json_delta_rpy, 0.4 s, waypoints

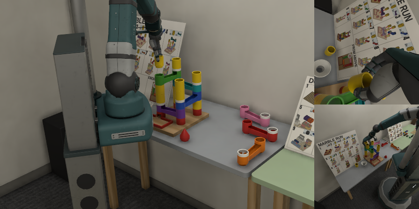R 255 473 289, 12 -14 -98, 18 98 -12, 35, tips 15 21 124, 21 70 125, 4 71 126. Base. Camera -5 -1346 855, 12 91 -40, 99 -16 -6

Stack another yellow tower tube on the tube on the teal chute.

{"arm": {"position": {"x": 96.9, "y": -60.6, "z": 19.7}, "rotation": {"roll": 3.4, "pitch": -1.5, "yaw": -12.5}, "grip": 0.21, "thumb": {"thumb_x": 0.9, "thumb_y": 11.5, "thumb_z": -2.1}, "index": {"index_x": -0.8, "index_y": -6.5, "index_z": -2.0}, "middle": {"middle_x": 0.2, "middle_y": -4.6, "middle_z": -1.2}}, "base": {"forward": -0.1, "left": 0.0, "turn_left": 0.0}}
